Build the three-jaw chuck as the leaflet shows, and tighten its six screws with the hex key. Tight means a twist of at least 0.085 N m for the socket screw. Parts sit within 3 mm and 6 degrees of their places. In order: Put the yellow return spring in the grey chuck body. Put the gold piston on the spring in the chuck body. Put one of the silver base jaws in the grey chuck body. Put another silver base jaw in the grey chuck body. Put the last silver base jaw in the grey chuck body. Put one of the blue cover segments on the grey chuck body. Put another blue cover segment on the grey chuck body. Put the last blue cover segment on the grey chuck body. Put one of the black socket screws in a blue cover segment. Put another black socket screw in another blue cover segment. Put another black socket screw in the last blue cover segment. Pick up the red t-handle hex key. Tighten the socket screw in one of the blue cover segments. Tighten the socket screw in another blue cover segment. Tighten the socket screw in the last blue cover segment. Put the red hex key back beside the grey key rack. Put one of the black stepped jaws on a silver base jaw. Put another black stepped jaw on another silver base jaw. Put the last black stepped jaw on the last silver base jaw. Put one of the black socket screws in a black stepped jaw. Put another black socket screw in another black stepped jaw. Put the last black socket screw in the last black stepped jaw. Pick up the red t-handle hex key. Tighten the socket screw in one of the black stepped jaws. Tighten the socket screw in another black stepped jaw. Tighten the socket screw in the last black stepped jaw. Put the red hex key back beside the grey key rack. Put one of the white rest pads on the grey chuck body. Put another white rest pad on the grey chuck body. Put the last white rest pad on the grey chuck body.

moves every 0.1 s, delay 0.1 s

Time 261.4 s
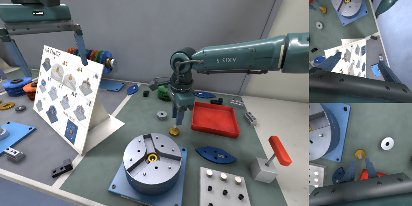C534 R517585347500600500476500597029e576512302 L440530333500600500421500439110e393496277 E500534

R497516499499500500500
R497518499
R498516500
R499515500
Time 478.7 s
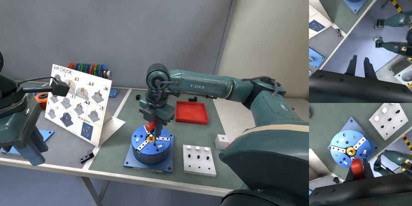C534 R498594339498600497570500429018e573550336 L436566297500600500537500407022e393501235 E463534

R500497500
R500496501
R499495501500496501500
R499496501500476500500
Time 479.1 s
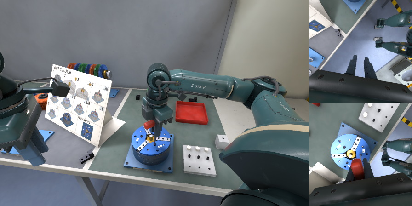C534 R498593340497600498555500416018e574550335 L436566297500600500537500407022e393501235 E463534

R499499500500453500500
R499500500500441500500
R499500500501439500500
R499500500501440500500
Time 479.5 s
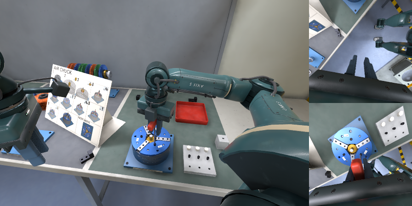C534 R498593340499600496594500467018e572550336 L436566297500600500537500407022e393501235 E463534

R499500500501440499500e494496503
R499500500500440499500
R499499499500440500500
R499500499500439500500
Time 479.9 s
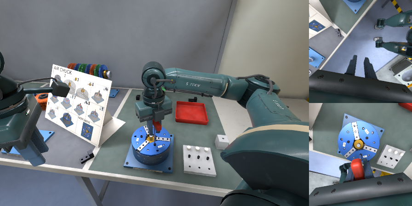C534 R497593340502600497586500550018e570549337 L436566297500600500537500407022e393501235 E463534

R499500499500439500500
R500500499500439499500
R500500499500438500500
R500500499500439500500
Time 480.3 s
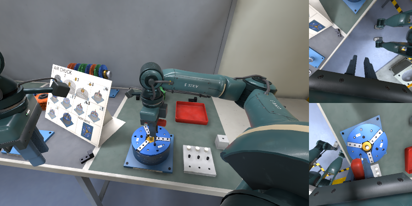C534 R497593339504600499504500600018e569550338 L436566297500600500537500407022e393501235 E463534

R501500499500440500500
R501500499501439499500e504497499
R501500499500439500500
R501499499500439500500
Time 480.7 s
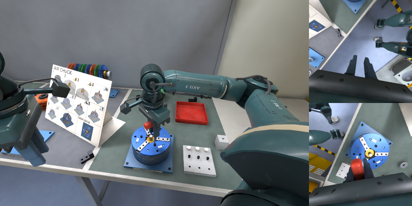C534 R497593339504600503434500575018e569550337 L436567297500600500537500407022e393501235 E463534

R501500499500439500500
R501500500500439499500
R501500500500439499500
R501500500500439500500
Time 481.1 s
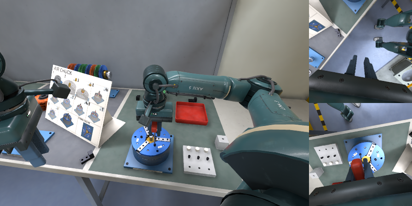C534 R498593339500600504401501485018e572549336 L436567297500600500537500407022e393501236 E463534

R501500500500439500500e506495498
R501500501500439499500
R501499502501444500500
R501501501500463500500
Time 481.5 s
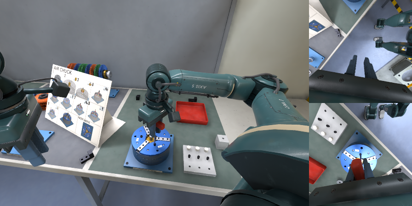C534 R498593339497600502446500416018e574548335 L436566297500600500537500407022e393501235 E463534

R500503500
R499504500
R499504500
R500503500
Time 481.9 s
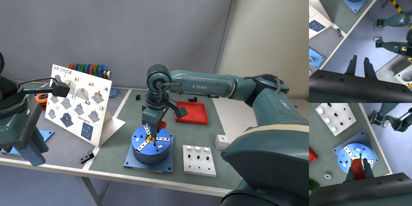C534 R498594339497600501457500410018e574548336 L436566297500600500537500407022e393501236 E463534

hold
hold
hold
R499500500501522500500
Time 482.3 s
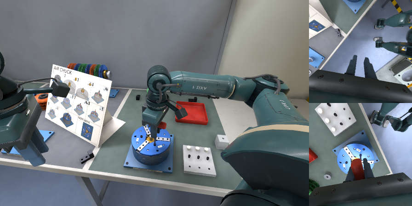C534 R498594339497600501457500410018e574548335 L436566297500600500537500407022e393501236 E463534

R499501500501545500500
R499501500500555501500
R499501500500556501500
R498501500500556501500
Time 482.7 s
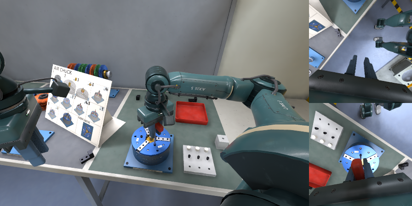C534 R498594339500600503409501460018e573549336 L436566297500600500537500407022e393501236 E463534

R498501500500557501500e496499502
R498501501500556501500
R498501501500556501500
R499501501501557501500
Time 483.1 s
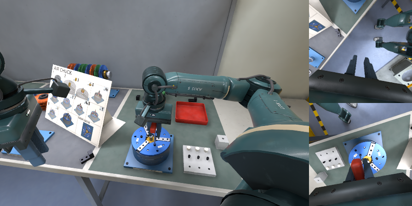C534 R497595339503600503408501538018e570550337 L436566297500600500537500407022e393501236 E463534

R499501501501557501500
R499501501500556501500
R499501502500556501500
R499501502500556501500
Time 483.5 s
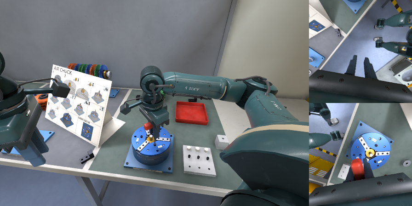C534 R497595339504600501466501594018e569551337 L436566297500600500537500407022e393501236 E463534

R499501502500556500500
R499501502501556500500e502499500
R500501501501556501500
R500501501501556501500
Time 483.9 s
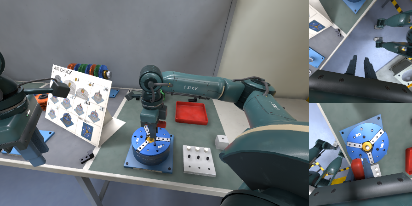C534 R497595339505600498535500594018e568551338 L436567297500600500537500407022e393501236 E463534

R500501502500557501500
R500501501500556501500
R500501501501556501500
R500501501501556500500
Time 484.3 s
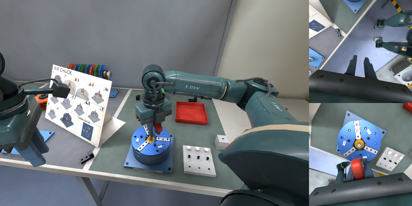C534 R497595340502600496596499529018e570552337 L436567297500600500537500407022e393501236 E463534

R500501501500556501500
R501501501500556501500e508497497
R501501500501557501500
R500501500501556500500
